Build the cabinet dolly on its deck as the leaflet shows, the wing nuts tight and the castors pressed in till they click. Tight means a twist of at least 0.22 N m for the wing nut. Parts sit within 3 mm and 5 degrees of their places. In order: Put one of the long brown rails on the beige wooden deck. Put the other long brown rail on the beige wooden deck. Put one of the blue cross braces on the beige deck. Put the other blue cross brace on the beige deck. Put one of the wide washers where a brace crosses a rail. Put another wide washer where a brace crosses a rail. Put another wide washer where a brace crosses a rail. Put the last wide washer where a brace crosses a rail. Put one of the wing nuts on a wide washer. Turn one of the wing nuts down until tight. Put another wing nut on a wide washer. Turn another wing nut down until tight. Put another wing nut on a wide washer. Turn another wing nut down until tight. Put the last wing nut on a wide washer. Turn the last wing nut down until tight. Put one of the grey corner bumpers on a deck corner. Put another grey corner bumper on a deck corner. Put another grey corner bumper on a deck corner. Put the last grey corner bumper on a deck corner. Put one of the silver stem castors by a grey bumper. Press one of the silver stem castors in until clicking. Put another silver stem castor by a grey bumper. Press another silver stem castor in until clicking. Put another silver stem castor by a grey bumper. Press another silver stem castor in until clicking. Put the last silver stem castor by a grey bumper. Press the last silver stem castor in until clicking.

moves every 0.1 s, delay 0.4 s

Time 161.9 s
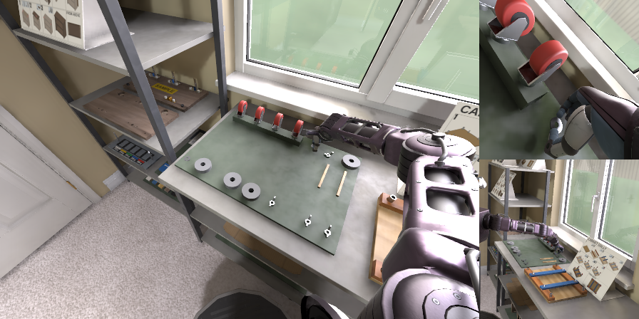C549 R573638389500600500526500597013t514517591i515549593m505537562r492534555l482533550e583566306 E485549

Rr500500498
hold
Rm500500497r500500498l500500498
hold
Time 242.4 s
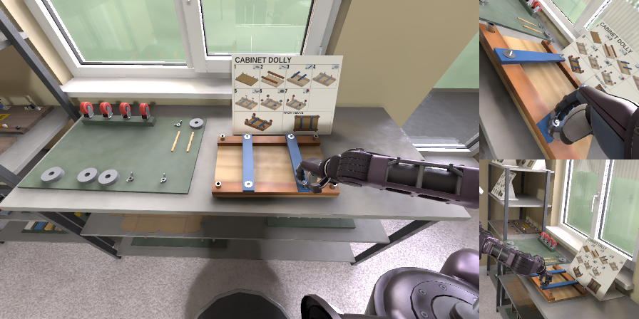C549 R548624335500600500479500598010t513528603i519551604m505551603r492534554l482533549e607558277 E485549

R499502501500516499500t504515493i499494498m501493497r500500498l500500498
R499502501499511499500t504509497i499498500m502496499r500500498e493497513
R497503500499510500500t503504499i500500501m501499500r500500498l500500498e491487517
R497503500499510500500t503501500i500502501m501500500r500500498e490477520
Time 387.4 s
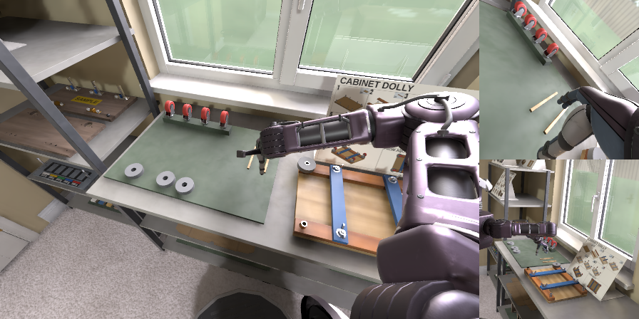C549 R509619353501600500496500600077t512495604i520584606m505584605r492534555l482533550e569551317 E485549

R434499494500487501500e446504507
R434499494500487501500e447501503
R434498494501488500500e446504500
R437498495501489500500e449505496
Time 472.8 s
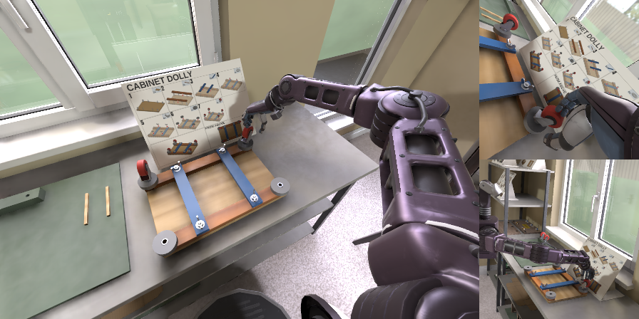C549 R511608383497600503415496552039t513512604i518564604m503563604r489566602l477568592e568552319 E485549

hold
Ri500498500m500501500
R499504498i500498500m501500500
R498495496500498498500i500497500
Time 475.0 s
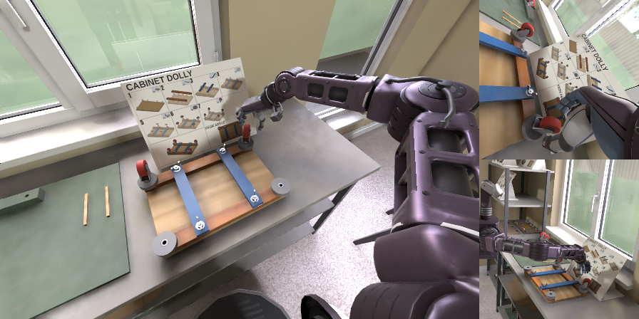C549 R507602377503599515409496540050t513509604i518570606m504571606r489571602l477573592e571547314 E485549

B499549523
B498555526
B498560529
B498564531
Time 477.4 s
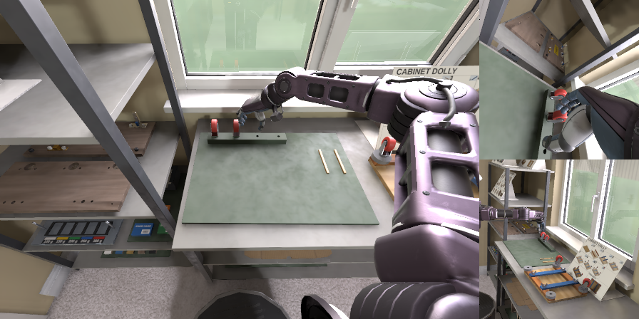C549 R508602377503599515409496540050t513509604i518570606m504571606r489571602l477573592e571547315 E485549

hold
R491502508503497499500
R479505518507494497500
R468508529510490495500
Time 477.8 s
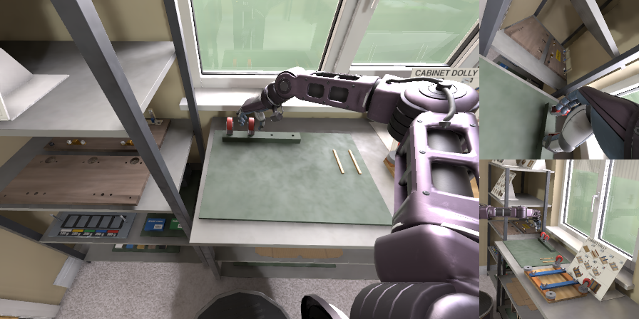C549 R508601377503599515409497540050t513509604i518570606m504571606r489571602l477573592e574547315 E485549

R463510536512488495500
R463511536513487495500
R467510532512489495500
R476507524510492496500
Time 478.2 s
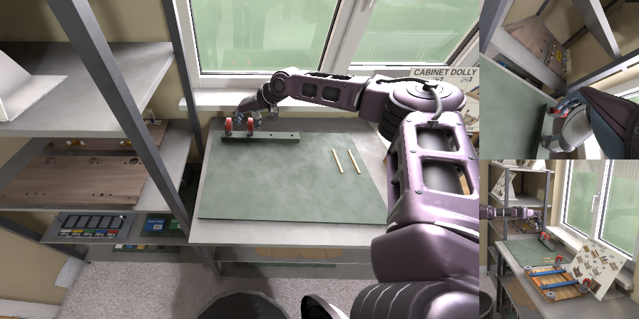C549 R503603382504598521406497535050t513509604i518570606m504571606r489571602l477573592e564549319 E485549

R484504516507494498500
R492501508504497499500
hold
hold
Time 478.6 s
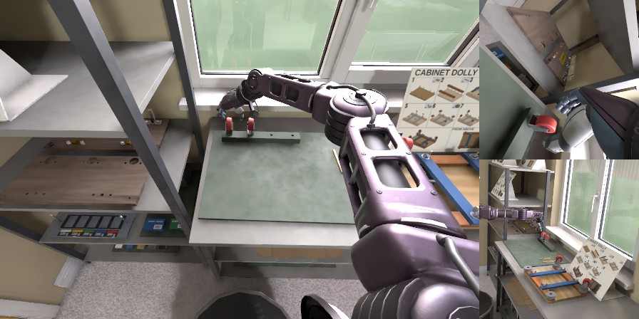C549 R489607397506593537402499518050t513509604i518570606m504571606r489571602l477573592e543558324 E485549

hold
hold
hold
hold
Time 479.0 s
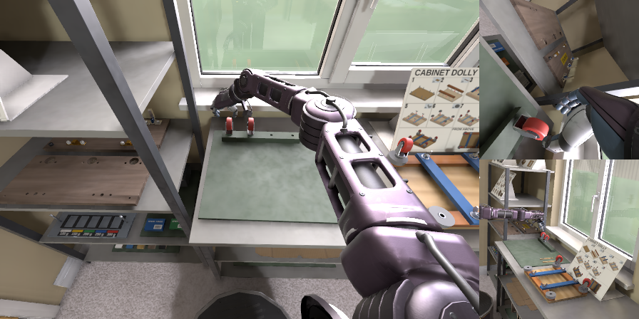C549 R486608400506591541401500514050t513509604i518570606m504571606r489571602l477573592e539559324 E485549

R499499499
R498500498
R498500498
hold
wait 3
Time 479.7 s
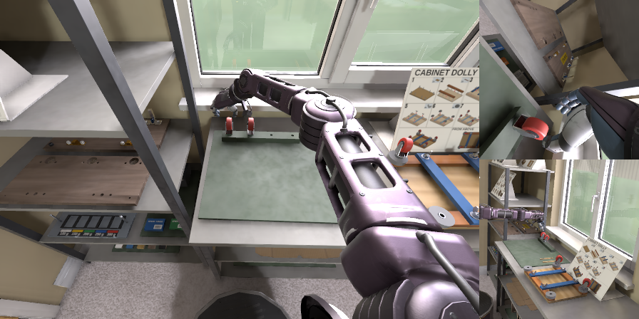C549 R486608400506591542401500514050t513509604i518570606m504571606r489571602l477573592e539559324 E485549

hold
R503508500500502500500
R507518502500503500500
R508526502500503500500
R505528500501502500500
R502525499
R500519499
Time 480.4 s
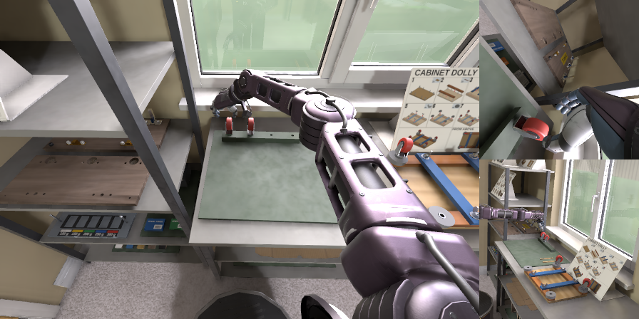C549 R487611401507591541401500516050t513509604i518570606m504571606r489571602l477573592e539561324 E485549

R499514499
R499511499
R499506499
hold
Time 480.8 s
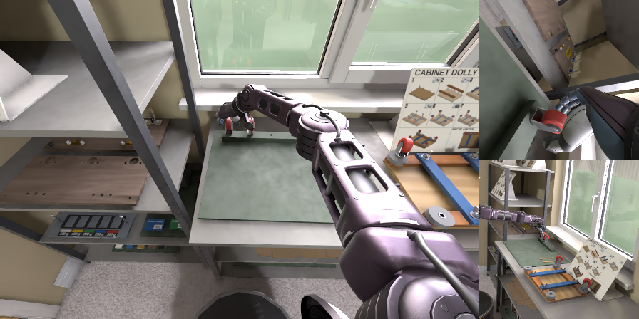C549 R489621401507591542402499518050t513509604i518570606m504571606r489571602l477573592e537567323 E485549

hold
Rt500506500i500495500m500495500r500495500l500495500
hold
Rm500495500r500495500
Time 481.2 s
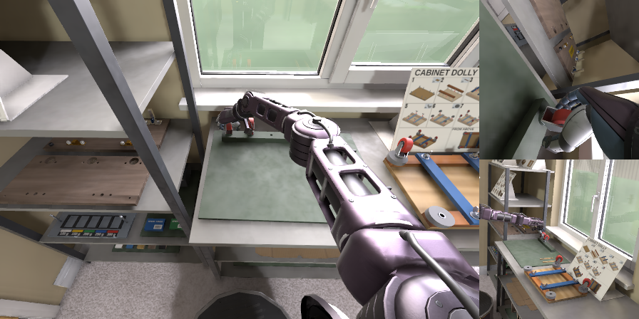C549 R489625401507591542402499518050t513509604i518570606m504571606r489571602l477573592e536570322 E485549

Rt500504500i500495500m500494499r500495500l500496500
Rt500504500i500494500m500494499r500495500l500495500
Rm500494500r500495500
Rt500504500i500494500m500495500r500495500l500496500
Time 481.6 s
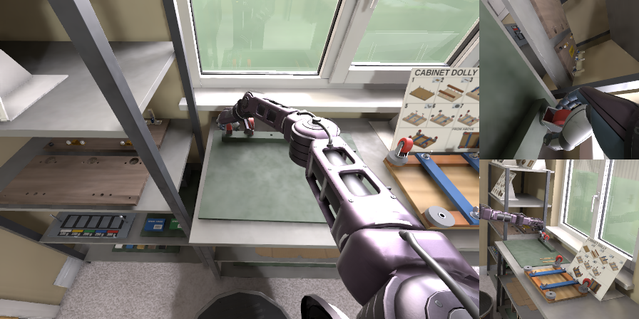C549 R489625401507591542402500518040t513514604i518566606m504567606r489566602l477568592e536570323 E485549

Rt500504500i500494500m500501500r500495500l500495500
Ri500494500r500495500l500495500
Rt499504500i500499500r500495500l500495500
Rt499502500r500495500l500495500
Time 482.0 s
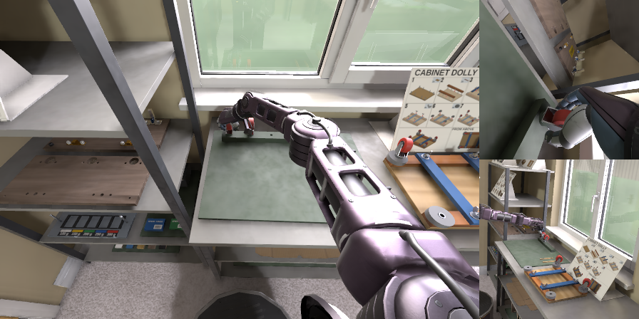C549 R489625401507590542402500518030t513517604i518560606m504561606r489560602l477563592e536570323 E485549

Rt500509498i500492498m500497499r500497500
Rt502519494i499486496m500494498r501497499
Rt503526490i499482494m500492498r501496499
Rt502525491
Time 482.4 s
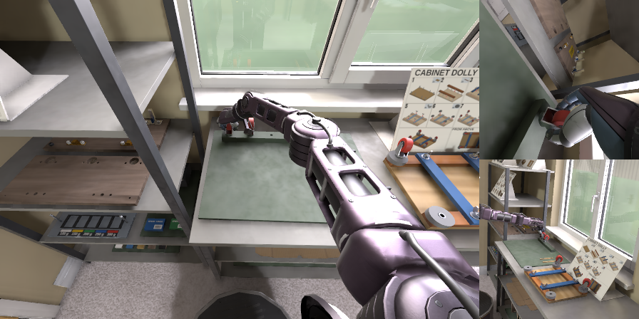C549 R489625401507590542402499518028t513520605i518558606m504562605r489555602l477557592e536570323 E485549

Ri500481494m500494499l500498500
Rr500496499
Rm500495499
Rt502525491l501498500
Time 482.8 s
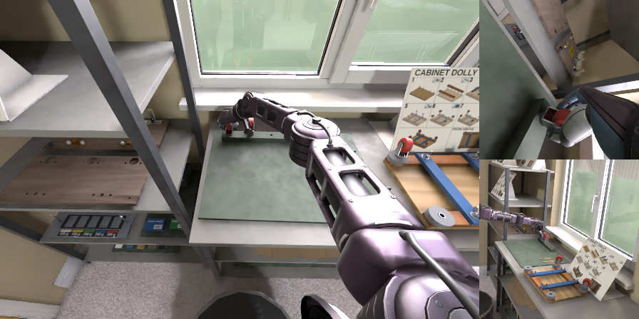C549 R489625401507591542402500518023t513523604i517557606m504558604r490554602l477555592e536570322 E485549

hold
R500498499
R500493499e501492503
R500487499e505488502
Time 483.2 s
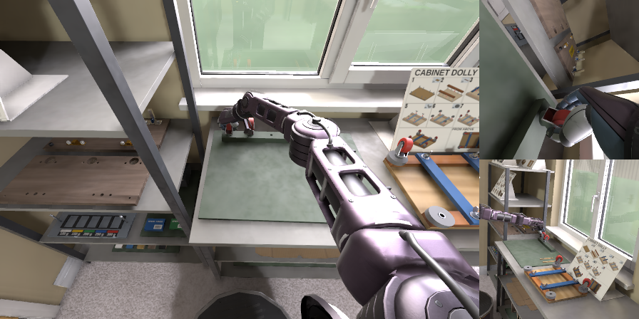C549 R489625401507591542402500518023t513522604i518557606m504558604r489554602l476554592e536570323 E485549

R500482499
R500480498r500496499l500500499
R502470497500502500500
R506462494500503500500
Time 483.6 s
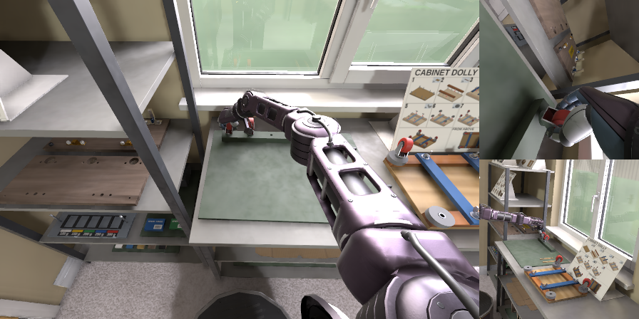C549 R489623401507591542402500518023t514522604i518557606m504558604r489553602l477553592e537567323 E485549

R517455489500506500500
R528457482500509500500
R540470474499512500500e553461486
R548486469499512500500e555470480
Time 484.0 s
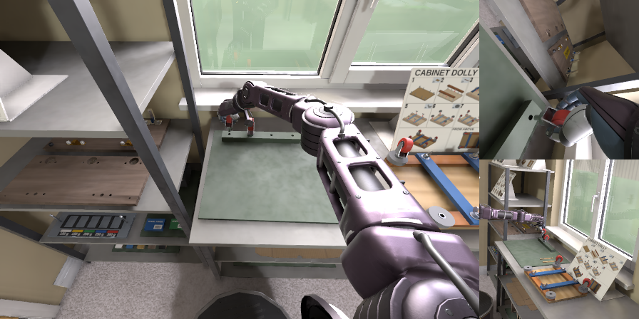C549 R490612401508590542402500521023t514522604i518557606m504558604r489553602l477553591e543559324 E485549

R554495466499512500500
R556499465499512500500
R556501464500511500500t500525491
R556503464500511499500
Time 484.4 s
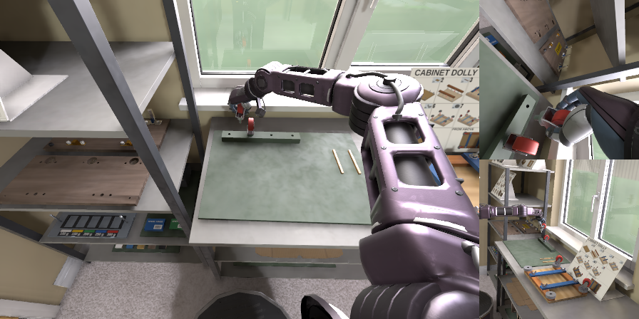C549 R505600392515590540406500535023t514522604i518557606m504557604r489553602l477553591e564545319 E485549

R556504465499512499500
R556504466499512500500
R556504465499512500500
R557504465500512499500
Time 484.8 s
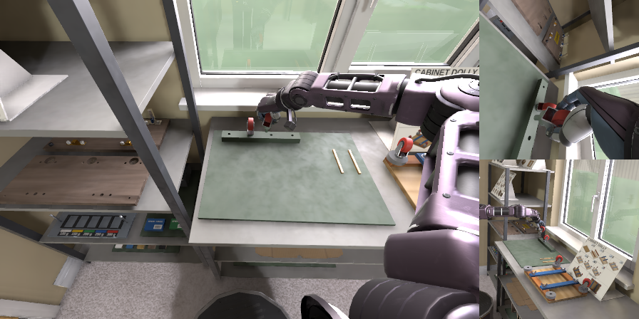C549 R529600377521590538413499550023t514522604i518557606m504557604r489553602l477553591e586543305 E485549

R556504465500512499500
R557505466499512499500
R557505466499512499500
R557504466499511499500e515525442
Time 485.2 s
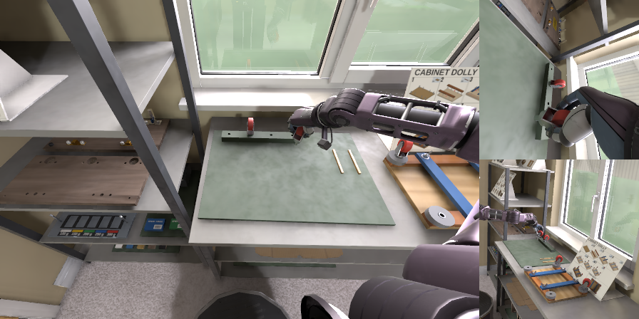C549 R552602363526591533423499564023t514522604i518556606m504557604r489553602l477553591e602549286 E485549

R557504465499512499500
R556505466500512500500
R557505466500512499500
R557504466499512499500t499525490i499482494r501495498e497516453
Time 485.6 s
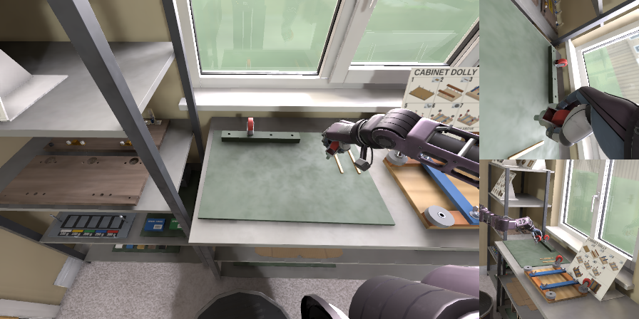C549 R575604349532591528434499576023t514522604i518556606m504557604r489553602l477553591e611559263 E485549

R556504466499512499500e494514458
R557504467500512500500e493510461
R556504467500512500500e492507465
R555504467499511499500e493504473
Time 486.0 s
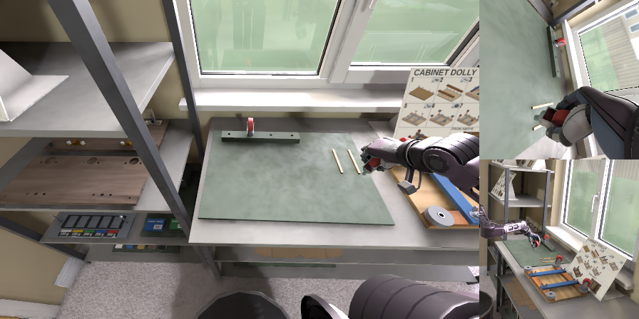C549 R598606335536591522448499585023t514522604i518556606m504557604r489553602l477553591e611567242 E485549

R549503470499510499500e494502480
R542503475500509499500e495501484
R531502482500507499500e496503490
R520501488500505499500e498502495
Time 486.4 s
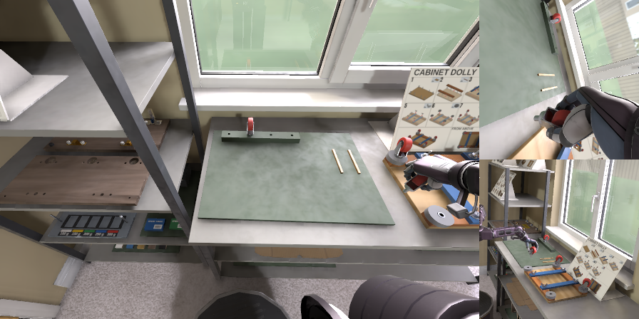C549 R622608321539591516463499593023t513521604i519556606m504557604r489553602l477554591e608570227 E485549

R509500494
hold
hold
hold
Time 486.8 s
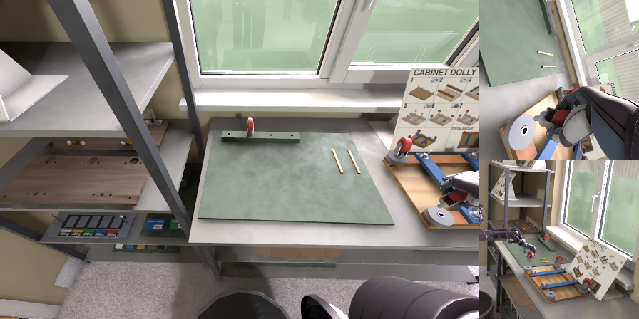C549 R636609312541591512472500596023t513521604i519556606m504557604r489553602l477554591e606571222 E485549

hold
hold
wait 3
R499499502
hold
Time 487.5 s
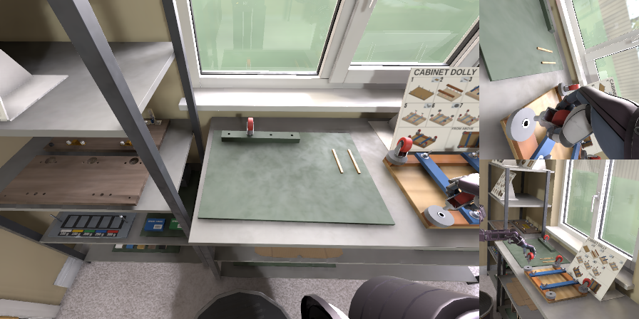C549 R637609312541590512473500596023t513521604i519556606m504557604r489553602l477554591e606571222 E485549

R498500502
hold
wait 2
Rt501525491i498483494r501496499l501499500
R499499500
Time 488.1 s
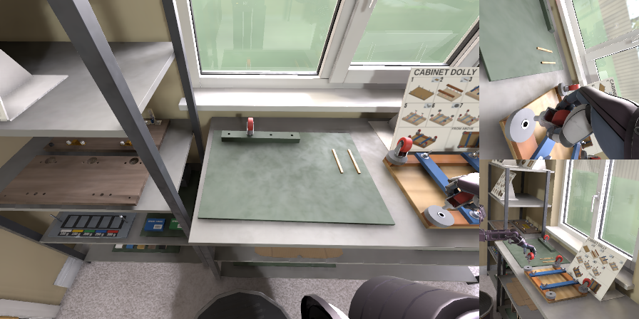C549 R637609312541590512473500596023t513521604i519556606m504557604r489553602l477554591e606571222 E485549

hold
hold
hold
hold
R502504497499500500500
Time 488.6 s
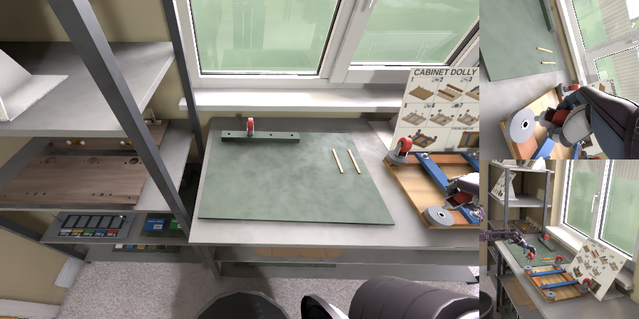C549 R637609312541590512473500596023t513521604i517556606m504557604r490553602l478553591e606571222 E485549

R504508494
R504511494
R501509497500500501500
R499505500
R499502500
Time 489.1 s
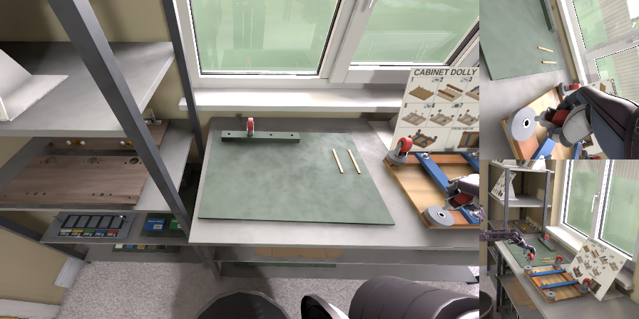C549 R638611311541591511473500596023t513521604i517556606m503557604r490553602l478553591e606571222 E485549

hold
R499499500
hold
R499501501500501499500
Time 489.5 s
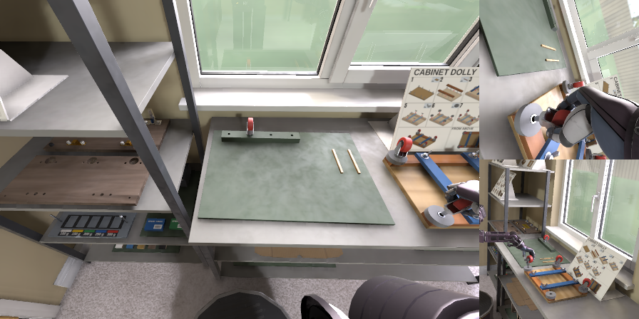C549 R639614310540591511473500596023t513521604i517556606m503557604r490553602l478553591e606572221 E485549

R499503501
R498504501m501495498r500496498l499500500
R499504500
R499504500
R499505500
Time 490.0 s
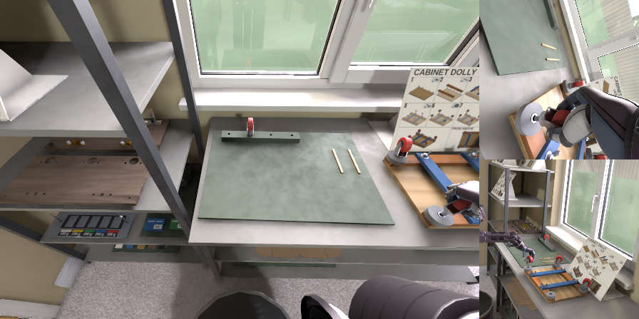C549 R639615310541591511474500597023t513521604i517556606m503557604r490553602l478553591e606572221 E485549

R499505500m500496499r500497499
R499504500
R498504501
R498504501
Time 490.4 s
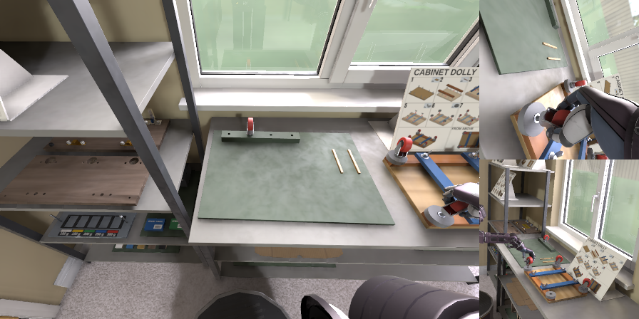C549 R639617310541591511474500597023t513521604i517556606m504557604r490553602l477553591e606572221 E485549

R499504500
R499504500
hold
hold
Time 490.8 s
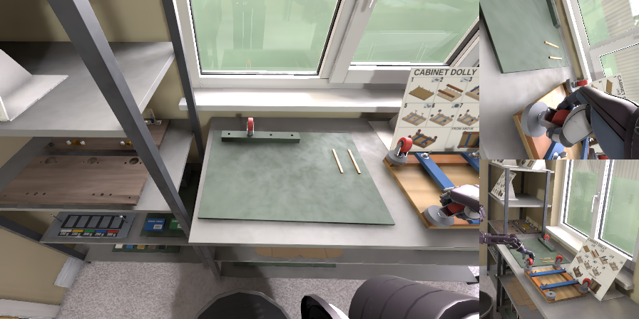C549 R639619310541591511474500597023t513521604i517556606m504557604r489553602l477553591e605573222 E485549

hold
R499500500t500513497i500491498m500498499r500499499
Rt500499500i500499500m500499500r500499500
Rt500498500i500502500m500502500r500502500l500502500
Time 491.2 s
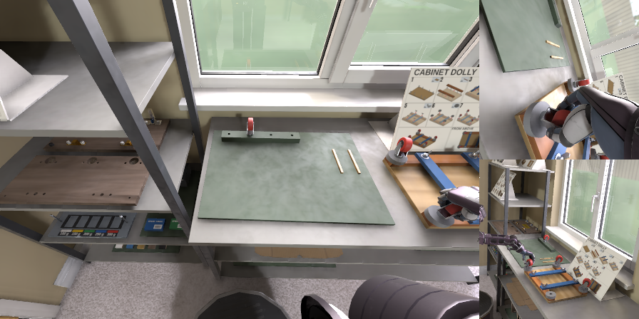C549 R639620310541591511474500597023t513521604i517556606m504557604r489553602l477553591e605573222 E485549

Rt500496500i500504500m500504500r500504500l500505500
Rt500492500i500510499m500510500r500512500l500511501
Rm500509501l500511500
Rt500495500i501505499m500504501r500508500l500509500
Rt499499500l500505500
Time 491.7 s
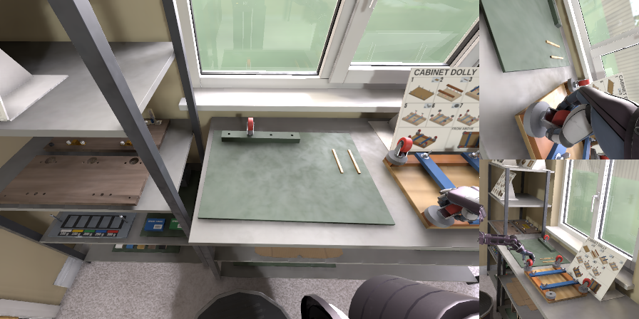C549 R639620310541591511474500597027t513519604i517558606m504558604r489554602l477554591e605573222 E485549

Ri501499500m499498500
Rm499499500r500501500l500501500
hold
hold
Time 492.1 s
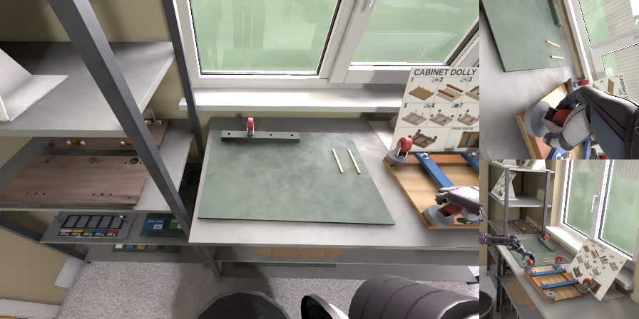C549 R639620310541591511474500597042t513512604i517567605m504567605r489565602l477566592e605573222 E485549

R498487501e500500500
R498473501
R499465500
R500466500500500501500
R502476498498500506500
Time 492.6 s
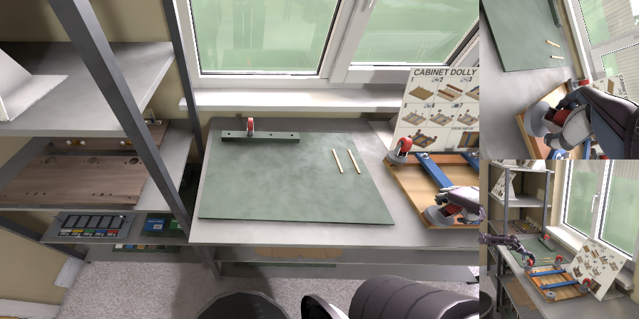C549 R639618310541591511474500597040t512513604i518566605m503565605r489566602l477568592e605573222 E485549

R504488495496500512500
R507497492495500519500
R508502490494500523500e506499519
R507502491494500522500e506499521
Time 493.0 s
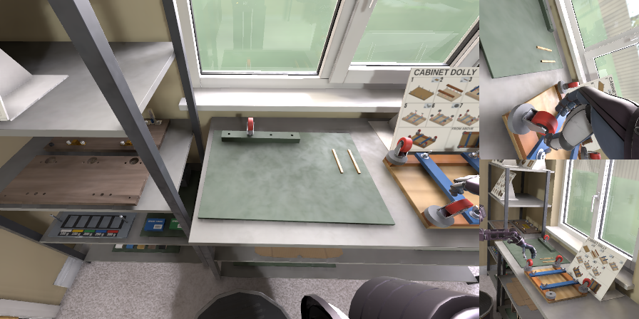C549 R639606309538592510474500597040t512513604i518566605m503565605r489566602l477568592e607569222 E485549

R506502493495500518500e506496520
R503501496497500510500e504495512
hold
hold
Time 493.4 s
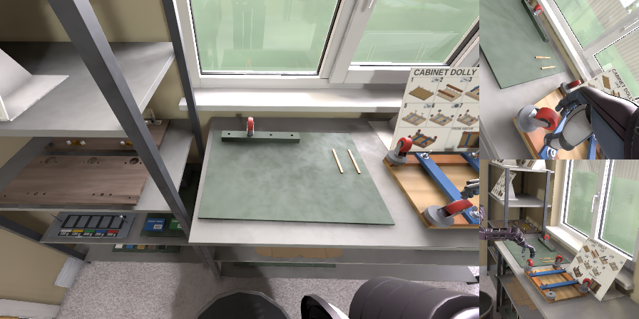C549 R642606305509600503474500596040t512513604i518566605m503565605r489566602l477568592e609568228 E485549

hold
hold
R499502501
R499504500e501497501
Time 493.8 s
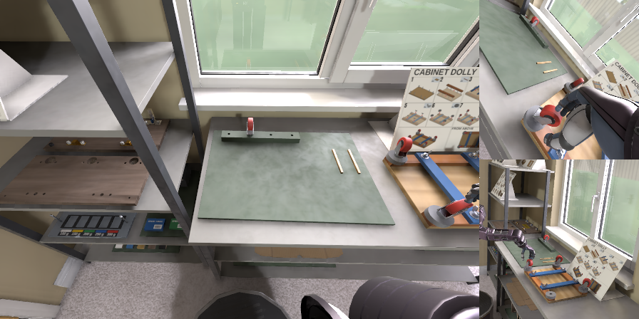C549 R642606304500600500473500596040t512513604i518566605m503565605r489566602l477568592e610566231 E485549

R499505500e502495502
R498505500e502495502
R499507500
R499509500
R500510500m501502501
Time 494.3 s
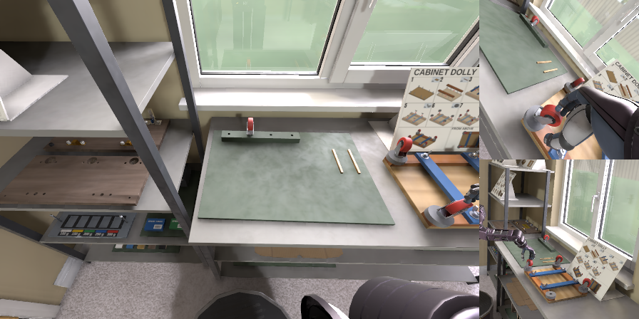C549 R642607304500600500474500596040t512513604i518566605m503565605r489566602l477568592e610565230 E485549

R500512500
R501513499i500502501m500503503
R502516499
R503518499i499503501m500504503
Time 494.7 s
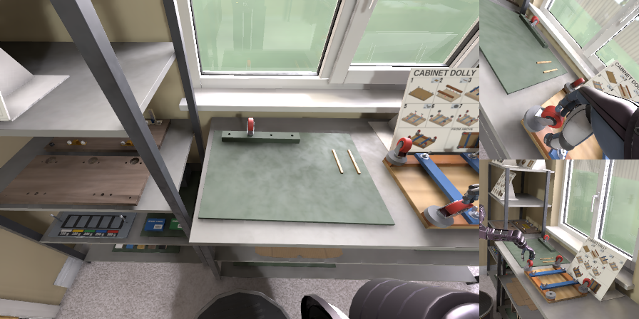C549 R643608305500600502473498596039t512513604i518564605m503564604r489566602l477568592e610565231 E485549

R502502502499500500500
Ri498505501m500506504
hold
hold
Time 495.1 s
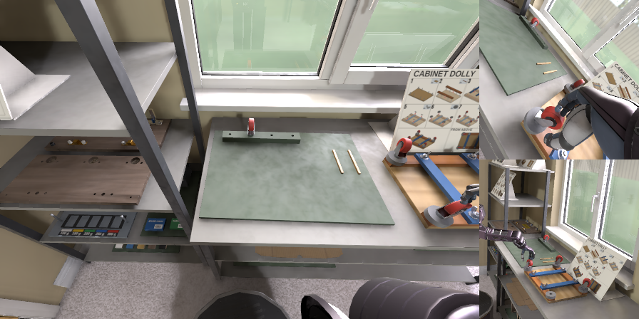C549 R643608306500600504473496596038t512513604i518563605m504563603r489566602l477568592e611566232 E485549

Rm500503501
Rm500501501
R498502500i501500500
R495493502499499500500m500500501
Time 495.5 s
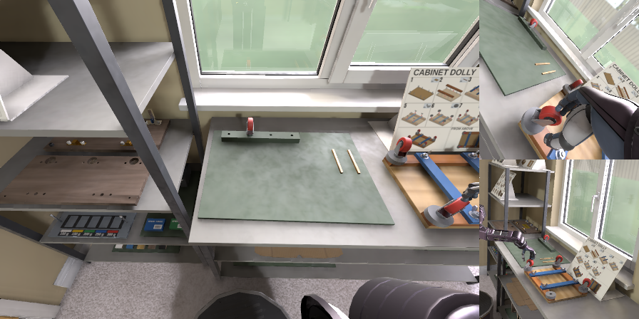C549 R642608305500600504473496596042t512513604i517567605m503567606r489566602l477568592e610565231 E485549

R490485506500497499500t500495500i501505500m500505500r500505500l500505500
R477485516501494498500i500504500m500504499
R463491525502491497500i500503500m500502499
R453497533503488497500m500499499
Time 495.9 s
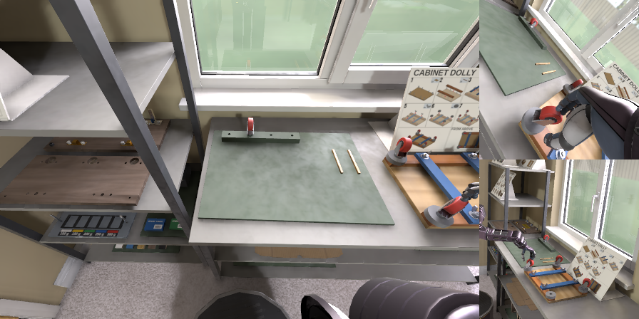C549 R642608305500600504473496596042t512513604i517567606m503568606r489566602l477568592e610565230 E485549

R448501536503486497500
R446502537504485497500
R445502538504485497500
R445502539504485497500
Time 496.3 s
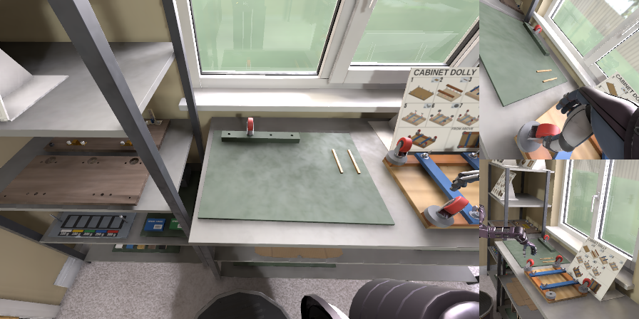C549 R631603313503600506464495593050t512508604i517571606m503572606r489571602l477573592e610563232 E485549

R446502538504485497500
R445503538505485496500
R446503538505485496500
R446502537504485497500
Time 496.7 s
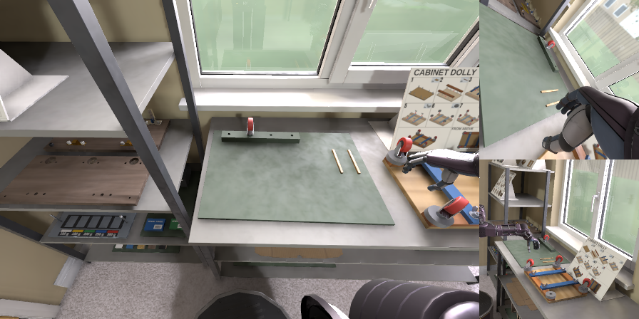C549 R610604328506599512445493583050t512508604i517571606m503571605r489571602l477573592e612562242 E485549

R446502537504485497500
R446502537504486497500
R446502538505486496500
R446502538505485496500
